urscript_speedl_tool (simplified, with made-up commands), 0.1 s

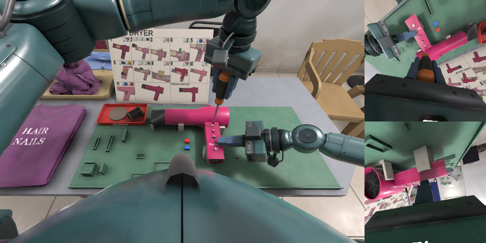R 124 416 250, -86 46 24, -27 0 -96, 0. L 107 273 322, 0 100 1, -73 -1 69, 29. Base. Head 0 52. Camera 509, 0 78 62, 100 0 0

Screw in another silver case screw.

right: speedl(in_tool([0.000, 0.000, 0.000, 0.00, 0.00, 0.00]), a=5)
right: rq_move(255)
left: speedl(in_tool([0.000, 0.007, 0.000, 0.02, 0.02, -2.20]), a=5)
left: rq_move(255)
set_base([0.000, 0.000, 0.00])
set_head([0.00, 0.00])
